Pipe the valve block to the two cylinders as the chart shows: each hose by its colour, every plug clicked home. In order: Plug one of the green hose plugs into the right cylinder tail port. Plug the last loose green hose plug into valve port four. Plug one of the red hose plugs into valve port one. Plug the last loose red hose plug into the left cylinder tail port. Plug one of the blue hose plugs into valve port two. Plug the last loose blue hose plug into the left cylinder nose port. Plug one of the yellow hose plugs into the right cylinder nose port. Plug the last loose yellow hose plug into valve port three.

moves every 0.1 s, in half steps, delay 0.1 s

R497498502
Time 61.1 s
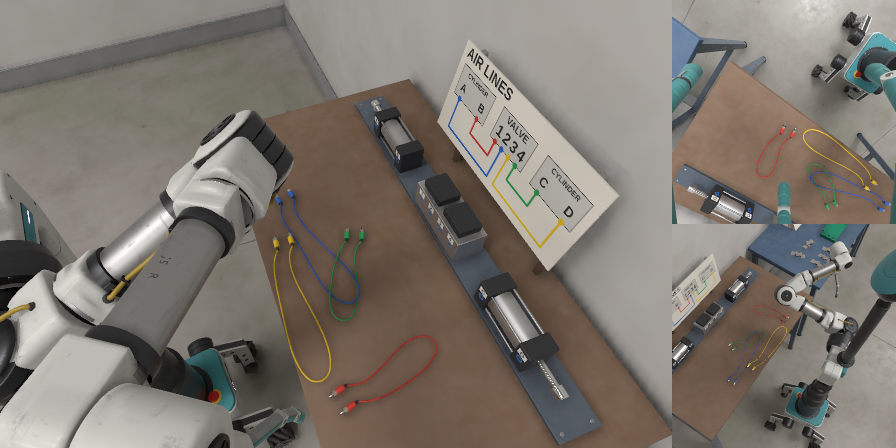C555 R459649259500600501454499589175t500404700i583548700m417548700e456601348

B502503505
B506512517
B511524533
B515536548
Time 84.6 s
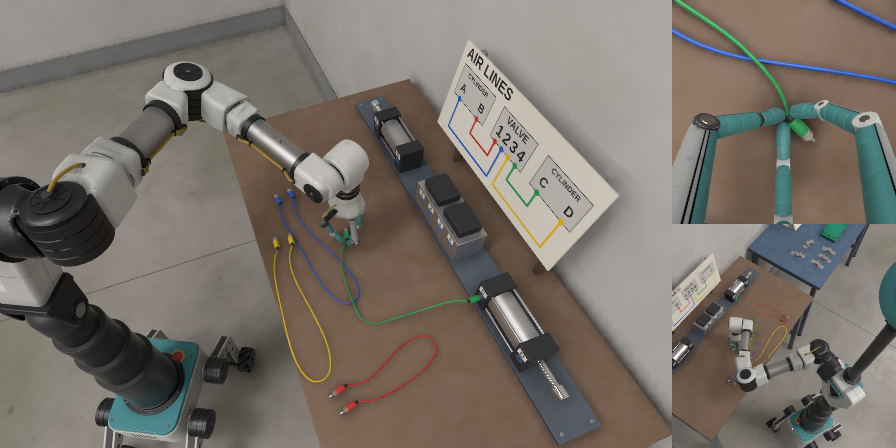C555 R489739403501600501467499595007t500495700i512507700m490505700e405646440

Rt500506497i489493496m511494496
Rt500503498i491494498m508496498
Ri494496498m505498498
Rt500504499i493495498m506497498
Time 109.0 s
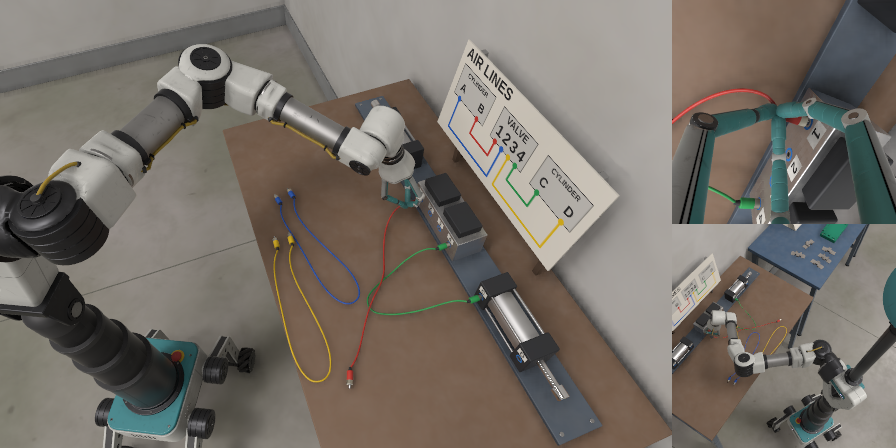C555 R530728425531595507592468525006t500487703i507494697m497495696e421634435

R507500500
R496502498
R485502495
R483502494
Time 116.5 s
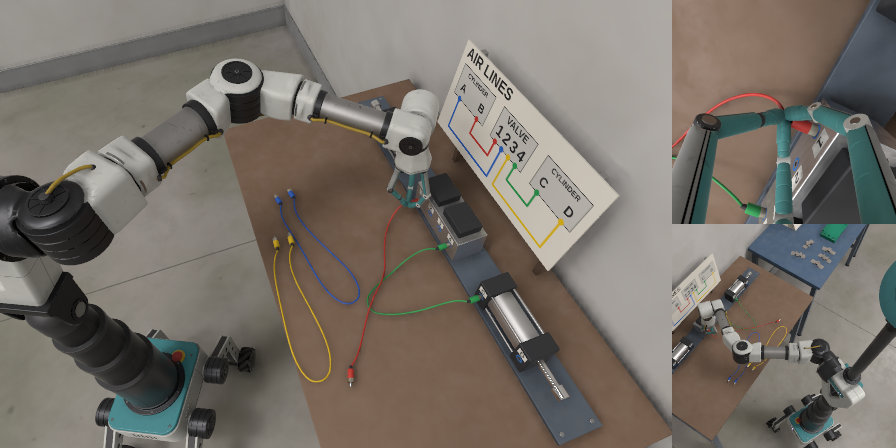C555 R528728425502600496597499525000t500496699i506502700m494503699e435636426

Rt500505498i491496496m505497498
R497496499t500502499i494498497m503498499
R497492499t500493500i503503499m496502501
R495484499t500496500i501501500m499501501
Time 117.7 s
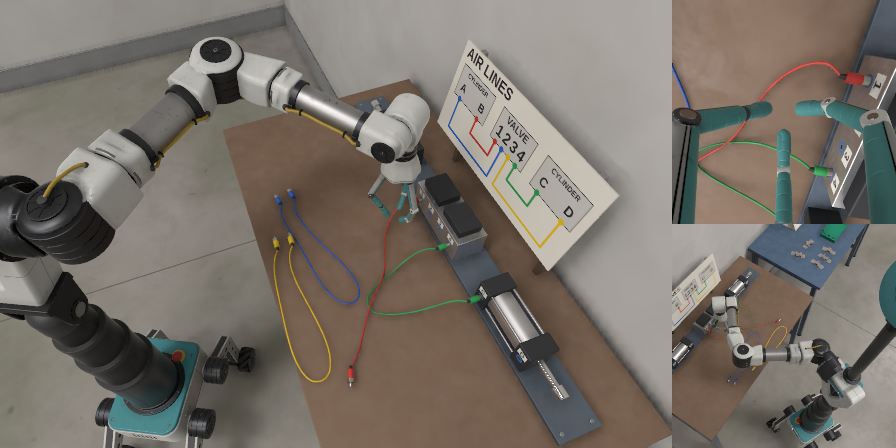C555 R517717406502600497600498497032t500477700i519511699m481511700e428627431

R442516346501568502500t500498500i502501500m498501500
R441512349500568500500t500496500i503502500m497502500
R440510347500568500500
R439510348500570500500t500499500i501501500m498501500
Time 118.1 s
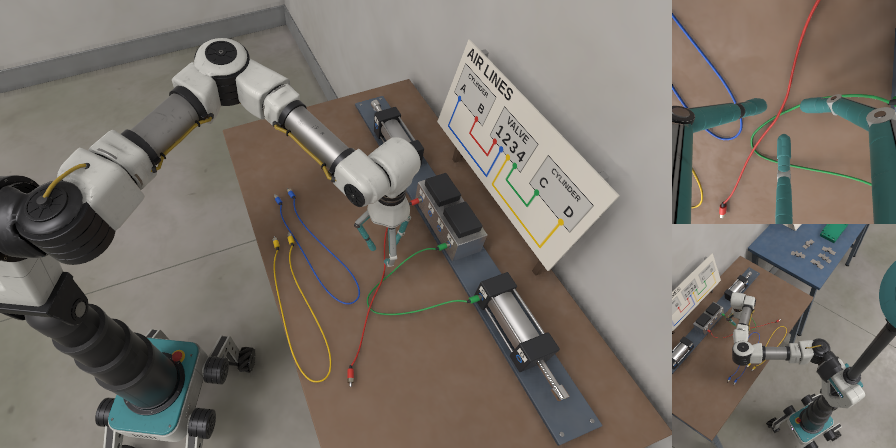C555 R509720381500600498591499459043t500472700i524514700m476514700e430627429

R439512348500570500500t500499500i502501500m498501500
R440514347500570500500t500499500
R442516346500568500500
R445518347500568500500
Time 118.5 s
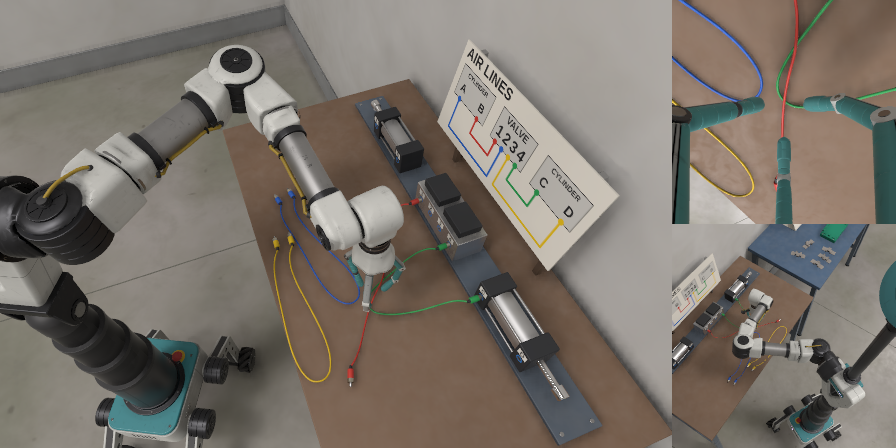C555 R500722356499600499568499427048t500470700i526515700m474515700e438627424

R446528353500564500500
R447536367500558500500
R457536393499544498500
R467528422499532498500
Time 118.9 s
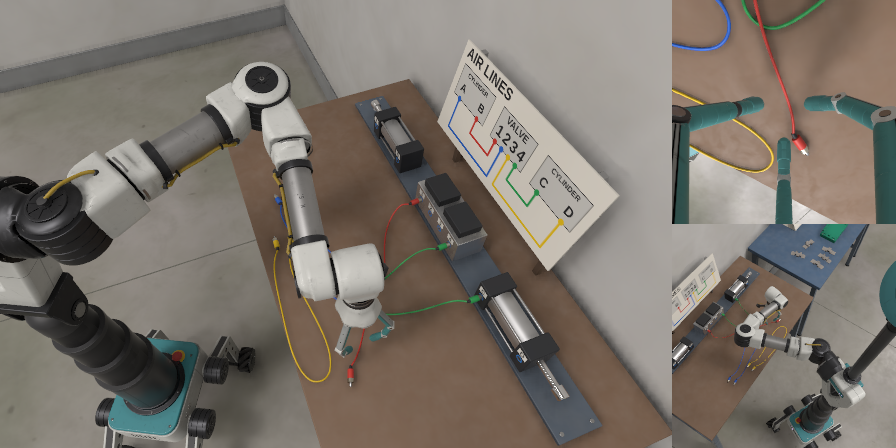C555 R492727333499600500538500408048t500470700i527515700m473515700e450629413

R480516454499518498500
hold
hold
hold
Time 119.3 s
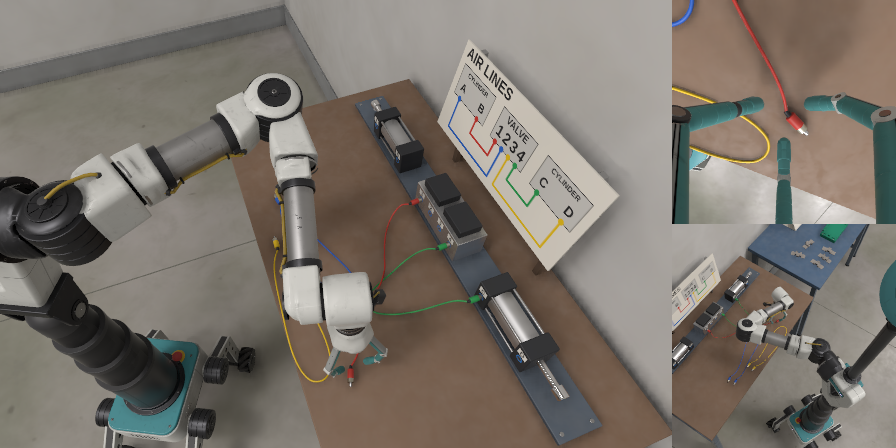C555 R489730325500600499528500404048t500470700i527515700m473515700e455631407

hold
R494512497t500503500i497499500m503498500
R492528493500498500500t500505500i495498500m505497500
R491542492t500505500i495497500
R493544492500498500500t500505500i496497500m505497500
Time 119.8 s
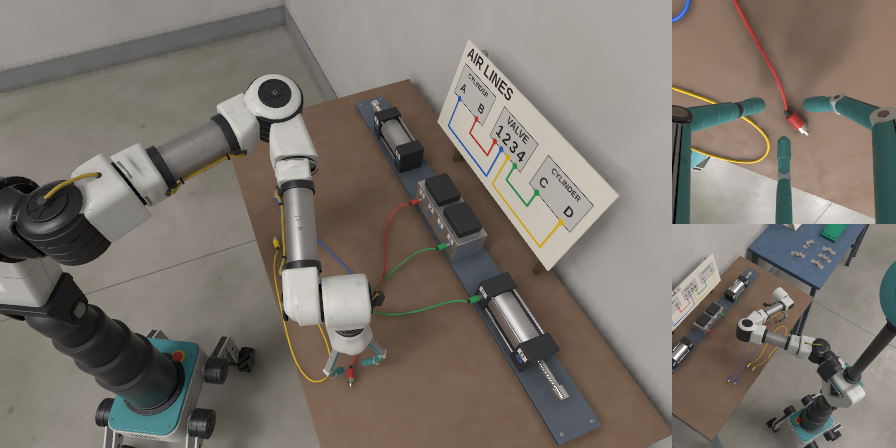C555 R489732325500600499528499404043t500472700i524514700m476514700e456631406

R494532494t500502499i498498499m503498499
R496516498t500506499i492496498m508495498
Rt500501500i498499500m502499500
R497500499t500504499i495497499m505497499
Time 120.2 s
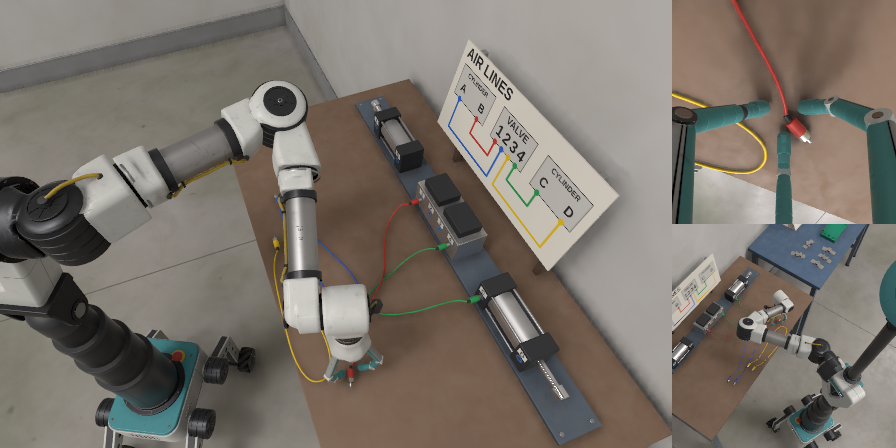C555 R488738324499600499529499404031t500478699i519511699m482510699e457633405

Rt500499501i502501501m497502501
hold
Ri501501501m499501501
R497498499t500504499i494497499m507496499
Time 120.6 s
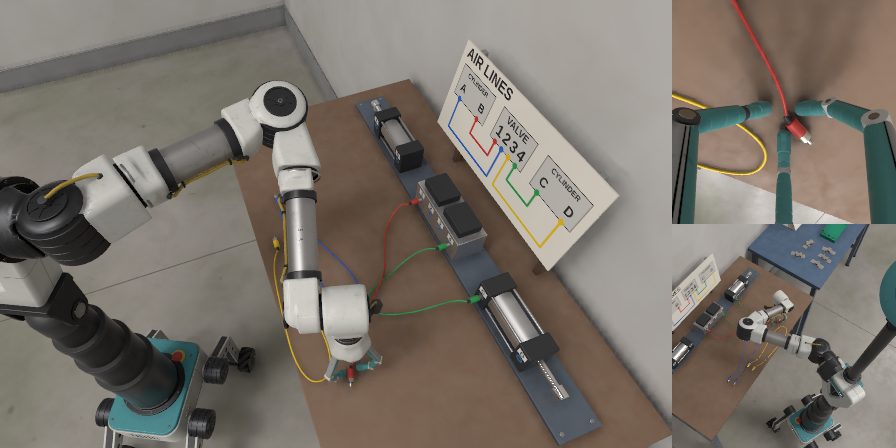C555 R488739324500600499529499404029t500479700i518510699m482510699e457633405

R498500501t500503500i499499500m502499500
Rt500505500i497498500m504498500
Rt500504501i497498501m503498501
Rt500505500
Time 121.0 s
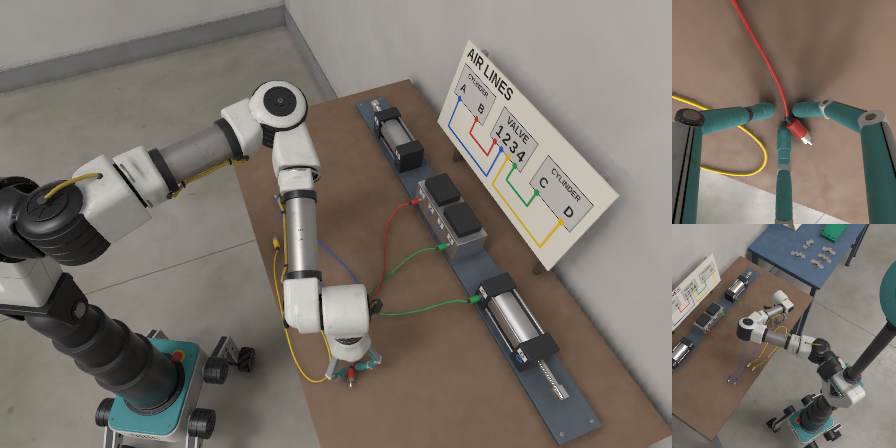C555 R488739324499600499529499404022t500482699i515509699m486508699e457633405

Rt500505500i496498500m504498500
Rt500506500i495497500m505497500
R499498498t500505500m501500500
Rt500505500i495498500
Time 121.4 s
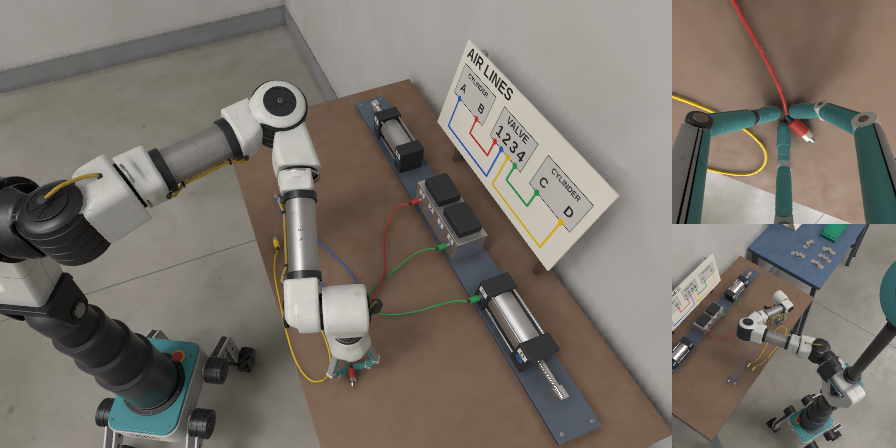C555 R488739324500600499529499404010t500490700i511505700m489506700e457633405

Rt500506500i499501499
Rt500505500
R496498498t500506499
Rt500506499
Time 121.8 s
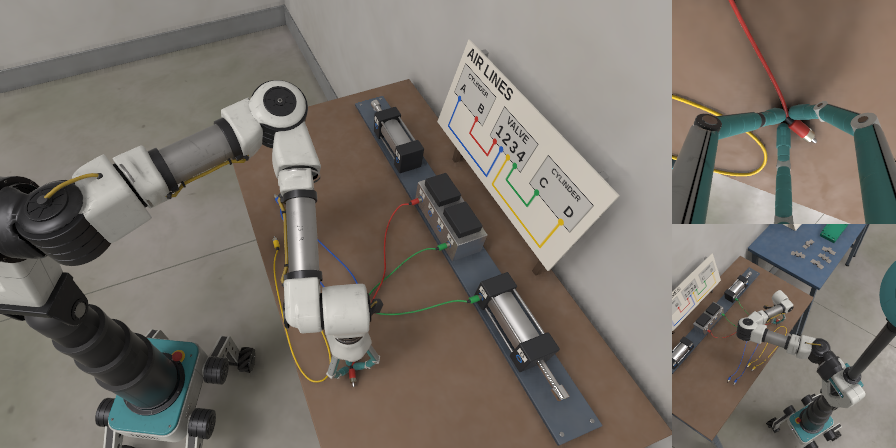C555 R488739324499600499529499404007t500496700i510507700m489506700e457633405

Rt500505498i494495498m507496498
hold
Rt500504498i494494498
Rt500505498i493494497m505498498
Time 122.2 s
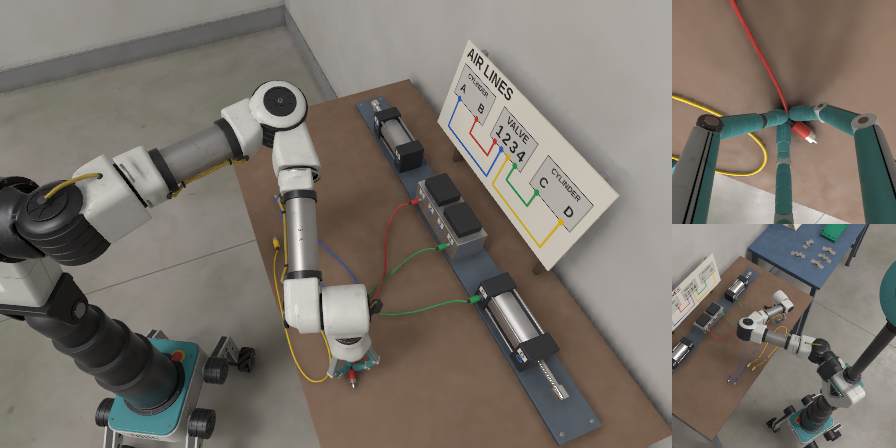C555 R488739324499600499529499404002t500497700i509507700m493503699e457633405

Rt500506498i492494497m506497498
Rt500507497i491493496m506497497
Ri491493497
hold
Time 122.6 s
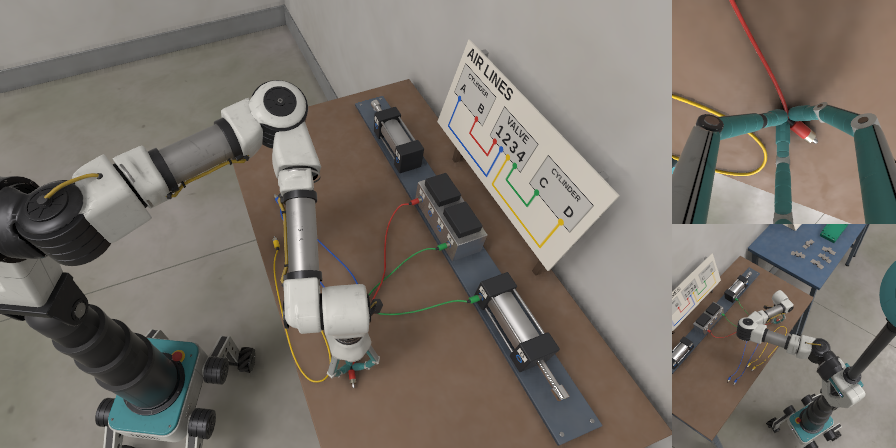C555 R488739324499600499529499404001t500498699i509507699m494502698e457633405

hold
R498478501
R499458503500498500500
R503432517500492500500e484490521
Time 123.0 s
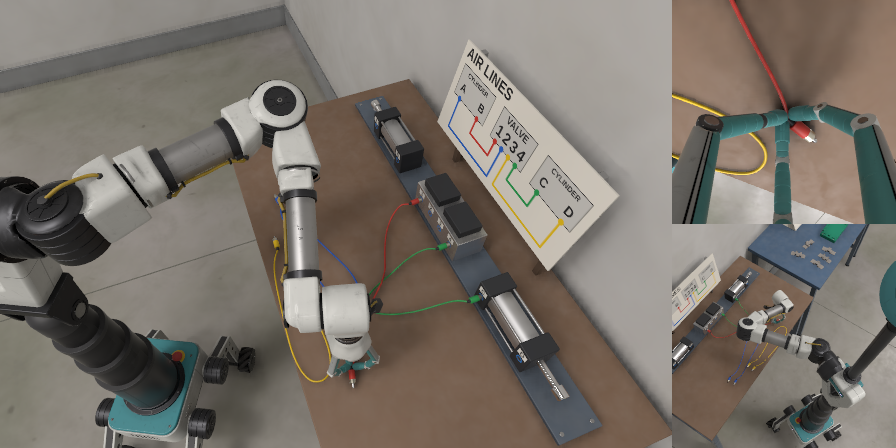C555 R488737324499600499529499404000t500498699i509507699m494501698e457633405

R505420536500486500500m505499499
R508436578497470499500
R512462618497456499500
R511482644495446499500
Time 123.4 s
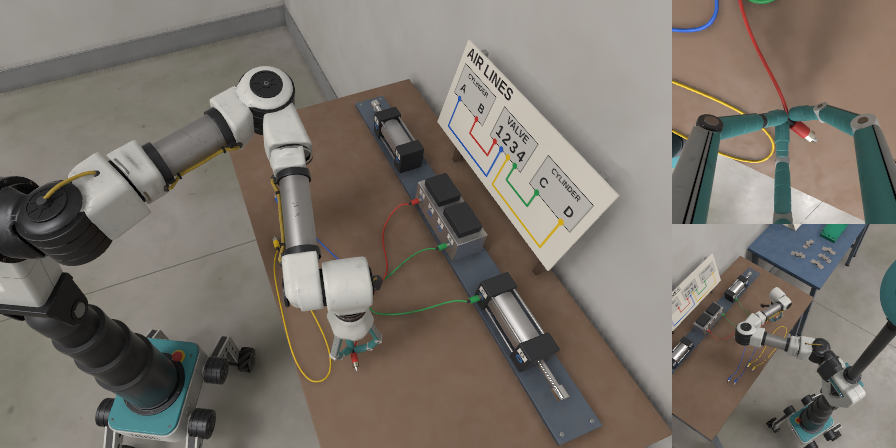C555 R490727332500600498539498408000t500498699i509507699m495501698e452630411

R511490653496442498500
R513492656496440498500
R515492659496440498500
R517492663497440495500e401504561
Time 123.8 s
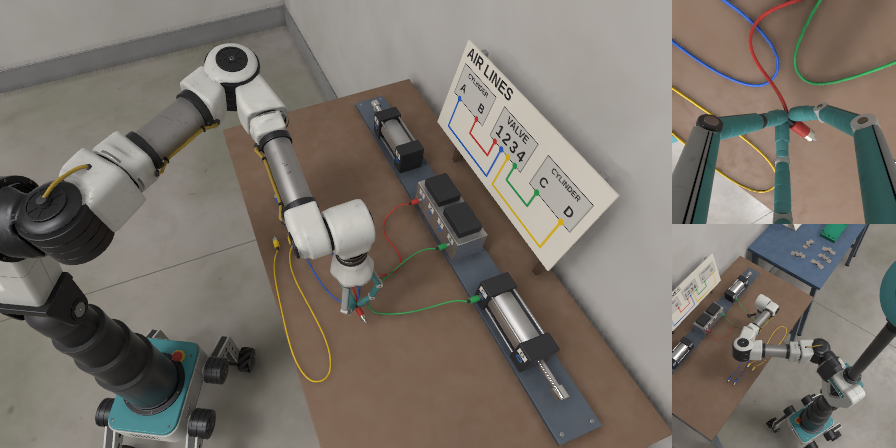C555 R492725357502600496567495426000t500498699i509507700m495501698e435628426

R517492663497440495500e405508555
R519492662497438495500
R521494661497438495500
R524492659499438494500m505499498
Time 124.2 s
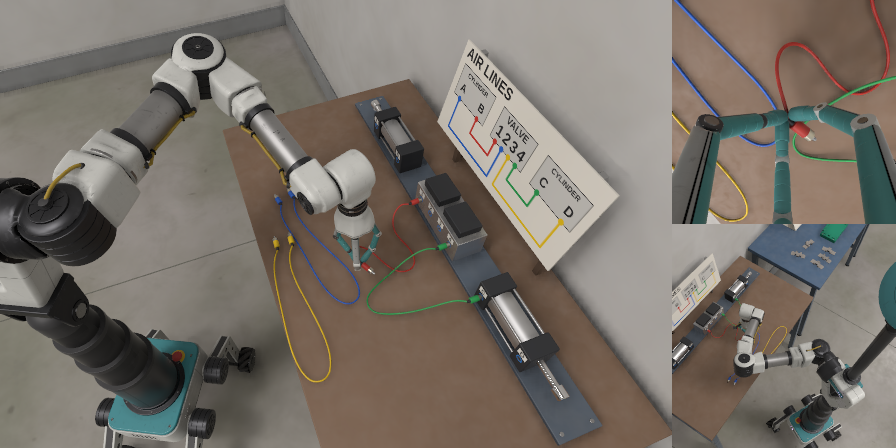C555 R495724384506600494588492453000t500498699i509507700m495501698e418628436

R525492656500440496500t500507497i490492496
R520492657500440496500m506499498
R514494658500440493500t500508497
R508494659500440493500
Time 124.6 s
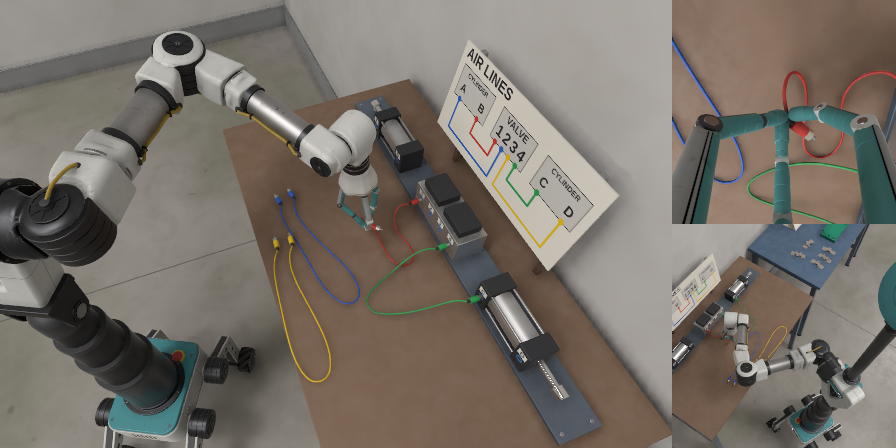C555 R499724410510599496598489486000t500498699i509507699m495500698e407629440

R505492658500440493500
R509490656501438495500m507499498
R516490652501440495500i489492496
R529502643503446494500
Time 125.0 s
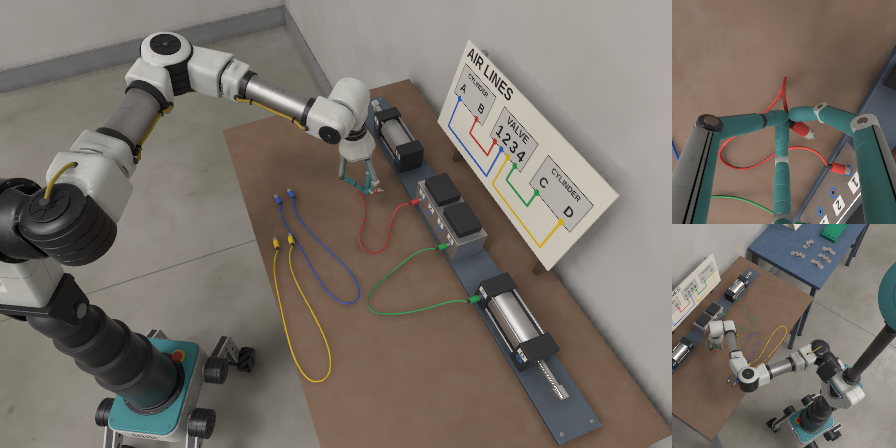C555 R501723436514599500597486520000t500498699i509507699m495501698e400631442

R539516625503456494500t500509496m508498497
R544528590502470496500i489491495
R542530554i488491495
R529520523
